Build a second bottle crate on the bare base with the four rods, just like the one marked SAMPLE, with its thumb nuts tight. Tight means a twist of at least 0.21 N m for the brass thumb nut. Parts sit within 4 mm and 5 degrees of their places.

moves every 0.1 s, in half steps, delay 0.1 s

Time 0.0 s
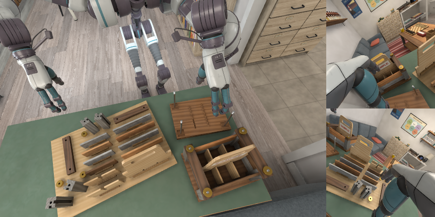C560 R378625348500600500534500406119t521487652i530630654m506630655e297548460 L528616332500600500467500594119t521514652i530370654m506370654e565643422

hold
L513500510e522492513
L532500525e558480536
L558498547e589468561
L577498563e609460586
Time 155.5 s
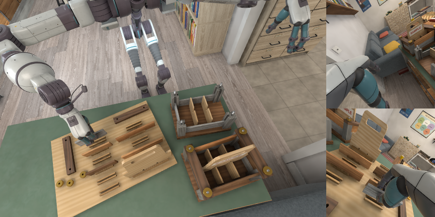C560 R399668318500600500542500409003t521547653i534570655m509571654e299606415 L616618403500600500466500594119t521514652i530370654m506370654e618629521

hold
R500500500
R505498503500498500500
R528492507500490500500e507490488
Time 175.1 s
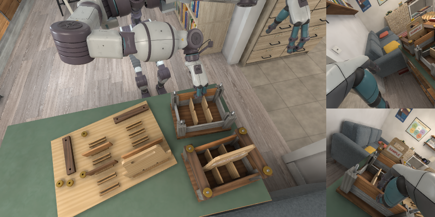C560 R527662369498600494521494402006t521544653i534571654m508569654e417578365 L616618403500600500466500594119t521514652i530370654m506370654e617628522

Rt500500499i500501500m500501500
R500500500499500502500t500499500i500501500m500501500
Rt500495500i500505500m500506500
Rt500494500i500506500m500508500
Rm501506500
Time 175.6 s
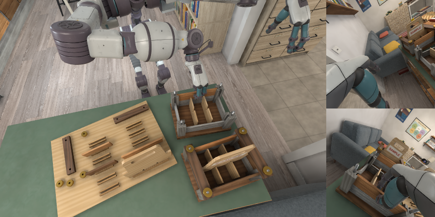C560 R527662369497600493521494402010t521542653i534573654m508572654e417578365 L616618403500600500466500594119t521514652i530370654m506370654e618628522

R500496500t500498500i500502500
R500474500
R500446500
R500412500e484452512
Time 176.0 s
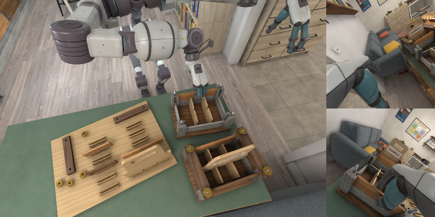C560 R527660369497600493521494402020t521537653i534578654m509578654e416577366 L616618403500600500466500594119t521514652i530370654m506370654e618628522

R497394498e478442515
R478392487500498500500e457444514
R451406474502496501500e423456509
R418434457503496499500e396478504
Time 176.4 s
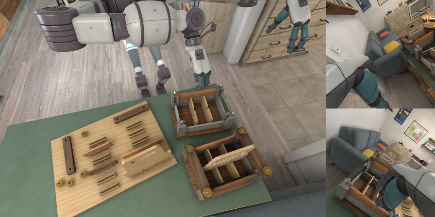C560 R525639368497600493521494403020t521538653i534578654m509578654e411566368 L616618403500600500466500594119t521514652i530370654m506370654e618628522

R397462447503496499500e373496503
R388482442503494499500e365512505
R388488442503494499500e364520511
R388494442503494499500e369524519
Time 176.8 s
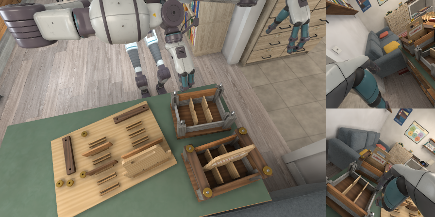C560 R505629358498600495525495403020t521538653i534578654m509578654e385564370 L616618403500600500466500594119t521514652i530370654m506370654e617628522

R388496442502494501500e372526525
R386498441502494501500e381532530
R387502444503494499500e382538536
R388506442503494499500e388538542
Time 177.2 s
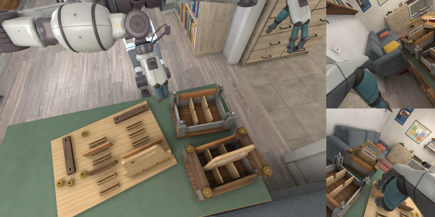C560 R480627345499600496530496405020t521538653i534578654m509578654e357570375 L616618403500600500466500594119t521514652i530370654m506370654e618628522

R388506442502494501500e398536545
R390508443502494501500e406538547
R393512445501496498500e414536549
R397518447501496498500e424536548
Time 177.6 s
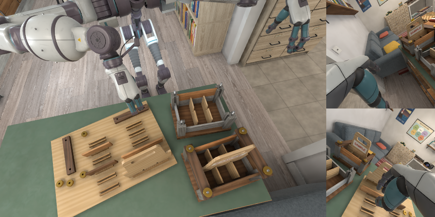C560 R456629333499600497535498406020t521538653i534578654m509578654e334579385 L616618403500600500466500594119t521514652i530370654m506370654e618628522

R398520448503494499500e434536545
R402526450e440536544
R408532451500496500500e448532542
R415538455500496500500
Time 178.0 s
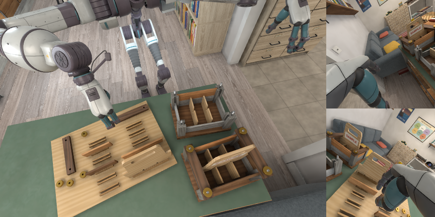C560 R433633322500600499538499407020t521538653i534578654m509578654e318587395 L616618403500600500466500594119t521514652i530370654m506370654e618628522

R420544458502496501500
R427552462502496501500
R436558467500496500500
R446564473
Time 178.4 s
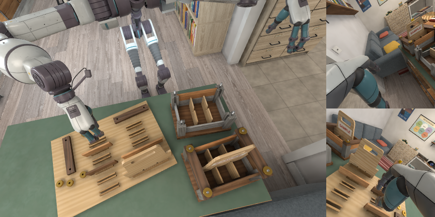C560 R416643313500600500541500409020t521538653i534578654m509578654e310594402 L616618403500600500466500594119t521514652i530370654m506370654e618628522

R456568479500498500500e487518515
R468572484e490514510
R479570488e494516506
R489564496e495514504
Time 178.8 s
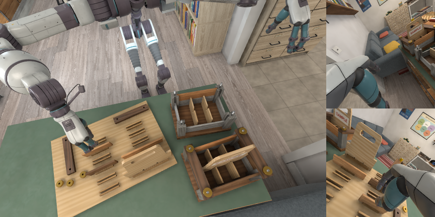C560 R406658308500600501543501410020t521538653i534578654m509578654e307598405 L616618403500600500466500594119t521514652i530370654m506370654e618628522

R494550499
R498528499
hold
hold
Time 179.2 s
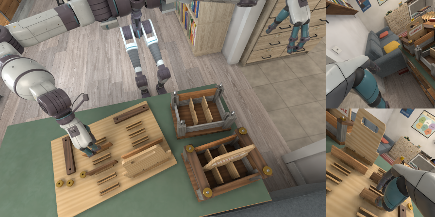C560 R404669307500600501543501410020t521538653i534578654m509578654e307601405 L616618403500600500466500594119t521514652i530370654m506370654e618628521

hold
R500504500
R501514498
R501528498
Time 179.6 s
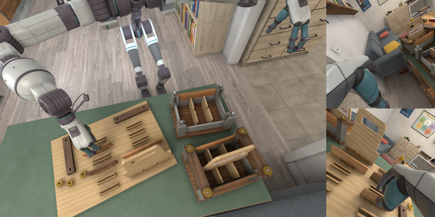C560 R404669307500600500543500410020t521538653i534578654m509578654e307601405 L616618403500600500466500594119t521514652i530370654m506370654e618628521

R501540498t500502500i500499500m500499500
R500544500t500506500i500496500m500495500
R500538500
R500522500t500505500i500496500m500495500
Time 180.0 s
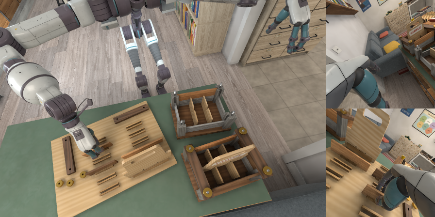C560 R404677306500600500543501410014t521541653i534576654m509575654e307603404 L616618403500600500466500594119t521514652i530370654m506370654e618628521

Rt500504500i500496500m500495500
Rt500504500i500496500m500495500
Rt500499500i500496500m500499500
Ri500495500
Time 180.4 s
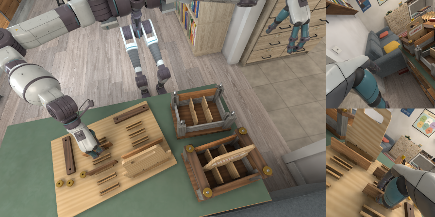C560 R404679306500600500543500410007t521544654i534571655m509571655e307604404 L616618403500600500466500594119t521514652i530370654m506370654e618628521

R500498500t501506498i499499499m500497498
R500478500t502516495i499497498m499493497
R500454500t502523493i498494497m499490496
R500440500t502522493i498491497m499490496e493482508
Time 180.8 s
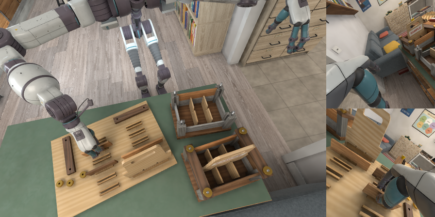C560 R404676306500600500543500410005t521545653i534571654m509570654e307603404 L616618403500600500466500594119t521514652i530370654m506370654e618628521

R500444500e498482503
R500466500501500498500i498490496m499489495
hold
R498500499500500500500
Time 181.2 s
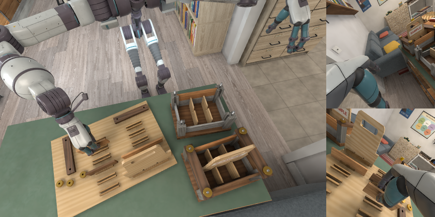C560 R405667307501600500543500410003t522547653i533571654m509570655e307601405 L616618403500600500466500594119t521514652i530370654m506370654e618628522

hold
R502496501
R515478506500492500500
R530454513500482500500
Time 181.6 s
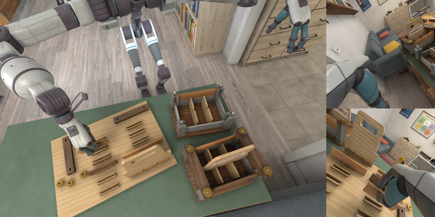C560 R405666307500600500543500410003t521547653i533571654m509570655e306601405 L616618403500600500466500594119t521514652i530370654m506370654e618628522

R546424520499472502500
R561406526497466501500e518470485
R573400530497462501500
R579404534498458499500
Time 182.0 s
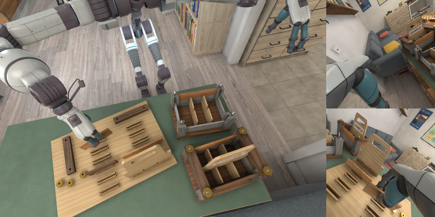C560 R416649311500600498562499422003t521547653i533571654m509570654e308597403 L616618403500600500466500594119t521514652i530370654m506370654e618628521

R587414537500458500500
R595424539500458500500e544468461
R604436544500460500500e550466457
R607444546498460499500t501519493e556468456
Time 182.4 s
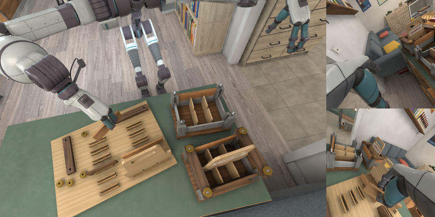C560 R435631320500600497583498445003t521547653i533571654m509570654e316590396 L616618403500600500466500594119t521514652i530370654m506370654e618628521

R611452548498460499500e561470454
R611458548499460497500e567476453
R613464549499462497500e575480451
R613472549499464497500e578480453
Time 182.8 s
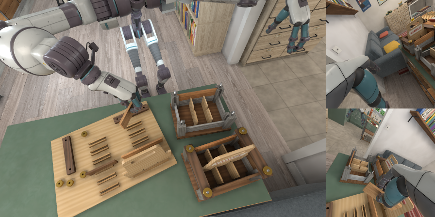C560 R459621330502600495596497472003t521546653i533571654m509570654e329584386 L616618403500600500466500594119t521514652i530370654m506370654e618628521

R611480548499464497500e582482455
R606488545499466497500e580490458
R598502543499468497500e578498462
R590518540501470498500e574510464
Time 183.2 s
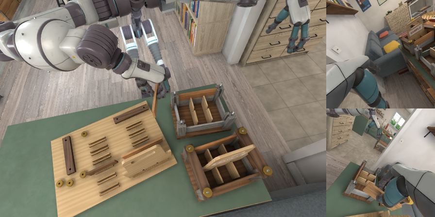C560 R483617340504600495600496498003t521546653i533571654m509570654e347580376 L616618403500600500466500594119t521514652i530370654m506370654e618628521

R576534532499474497500e561518471
R561550526499480497500
R542560520500488500500
R525562512500492500500
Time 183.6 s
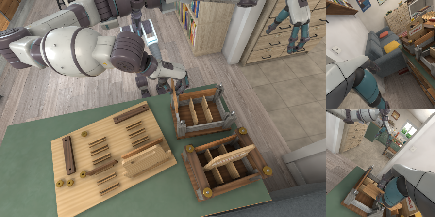C560 R499626347505600495599496516003t521546653i533571654m509570654e361583370 L616618403500600500466500594119t521514652i530370654m506370654e618628521

R512556507e504526493
R505546503499498497500e499518497
R502526501e498510499
hold
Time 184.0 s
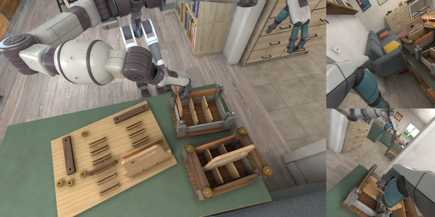C560 R501637348506600495598495519003t521546653i533571654m509570654e364588368 L616618403500600500466500594119t521514652i530370654m506370654e618628521

hold
hold
R497504501
R496512502t500519493i499491497m499489494
R499528502498498499500
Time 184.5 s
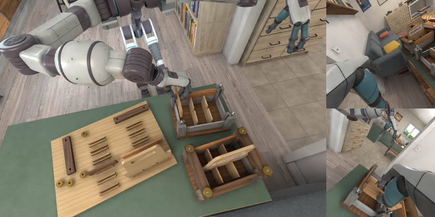C560 R501637348506600495598495519003t521546653i533571654m509570654e363589368 L616618403500600500466500594119t521514652i530370654m506370654e617628522

R500542500
R500546500e498514499
R500538500 Le500502500
R499528502
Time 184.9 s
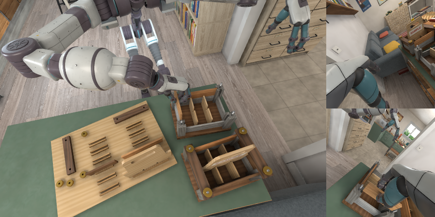C560 R501645348506600495598495520003t521546653i534571654m508570654e363592367 L616618403500600500466500594119t521514652i530370654m506370654e617627522

R499522502
R501506498
hold
hold
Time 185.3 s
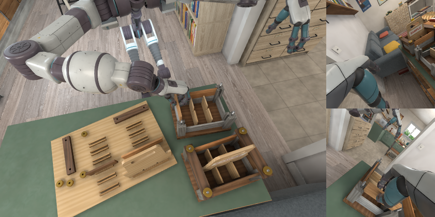C560 R501650348506600495598495520003t521546653i534571654m508570654e363595367 L616618403500600500466500594119t521514652i530370654m506370654e618628521

R502522501502502501500
R502544501e501512498
R500552500e501516498
R500544500e501518498
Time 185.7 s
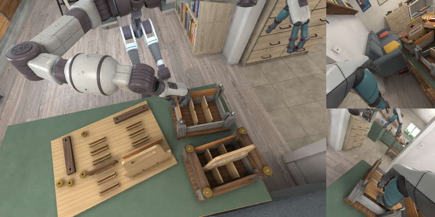C560 R501654349506600495598495519003t521546653i534571654m508570654e363597367 L616618403500600500466500594119t521514652i530370654m506370654e617628521

R499532502501500498500e498518499
R499520502e500508500
R500510500e500502500
Re503500499
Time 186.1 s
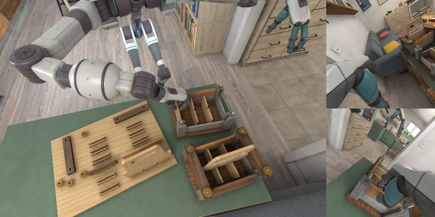C560 R501662349506600496598494519003t521546653i534571654m508570654e363600367 L616618403500600500466500594119t521514652i530370654m506370654e617628522

hold
hold
Rt500514495i499493498m500491496
R500498500t500505499i500498500m500497499
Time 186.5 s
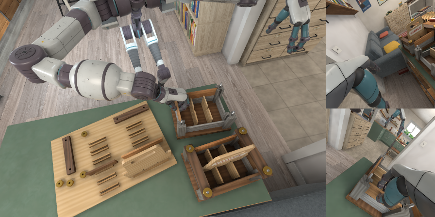C560 R501662349506600496598494519003t521546653i534571654m508570654e363600367 L616618403500600500466500594119t521514652i530370654m506370654e617628522

Rt500499500i500501500m500501500
hold
Ri500501500m500501500
Rt500500499i500501500m500501500
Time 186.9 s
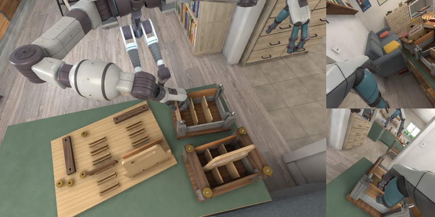C560 R501662349507600496598494519007t521544654i534572655m509571655e363600367 L616618403500600500466500594119t521514652i530370654m506370654e617628522

Rt500498500i500503500m500503500
Rt500493500i500507500m500507500
Ri500506500m500506500
R500498500t500496500i500503500
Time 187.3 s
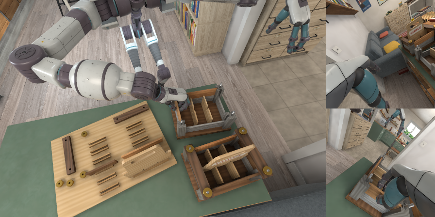C560 R501662349507600496598494519012t521542653i534575654m509574655e363600367 L616618403500600500466500594119t521514652i530370654m506370654e617628522

R500476500m500501500
R498450499
R494420494500506500500
R487402486501514503500e488446509 Le500502500
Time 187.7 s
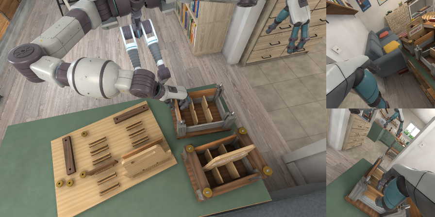C560 R501657348507600496598494519020t521538653i534578655m509578655e363598367 L616618403500600500466500594119t521514652i530370654m506370654e617628522

R468406468501532503500e468436519
R448426447502552504500e452440527
R436442435503562502500e450444531
R434450434503564502500e457448531
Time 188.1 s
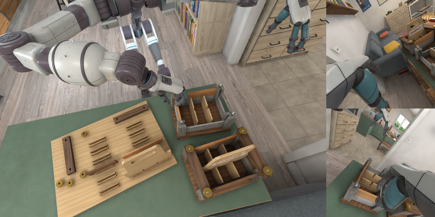C560 R494638342504600496600496495020t521538653i534578655m509578655e357586371 L616618403500600500466500594119t521514652i530370654m506370654e617628522

R436458435503566502500e462454529
R435468432501566503500e466462527
R433494431501562503500e476480518
R434522434501560503500e481492512
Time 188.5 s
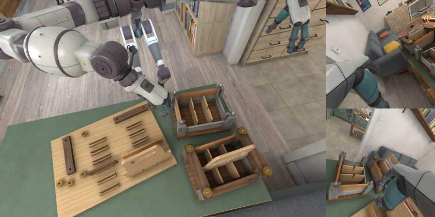C560 R480628327501600498585498448020t521538653i534578655m509578655e348576377 L616618403500600500466500594119t521514652i530370654m506370654e617628521

R442550441501550503500e484504507
R452566451502540501500e490514501
R462578462502530501500e496524495
R469580470499522502500e497530494
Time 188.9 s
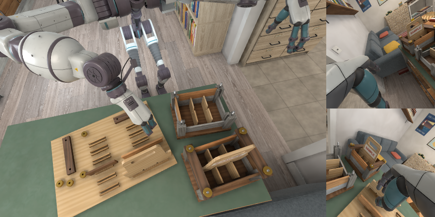C560 R467637315500600500560500420020t521538653i534578654m509578655e344577379 L616618403500600500466500594119t521514652i530370654m506370654e617628521

R475580476499516502500e496526495
R479578481499514502500
R482574483499510502500
R483574486500508500500
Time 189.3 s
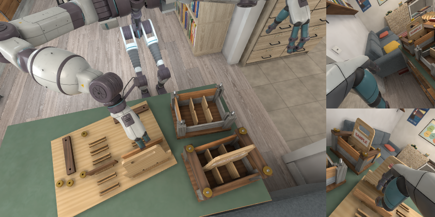C560 R461654309500600500548500412020t521538653i534578654m509578655e343583378 L616618403500600500466500594119t521514652i530370654m506370654e618628521

R486562488500506500500e504524493
R492548491500504500500e502512497
R496526495e501506498
Re501506498
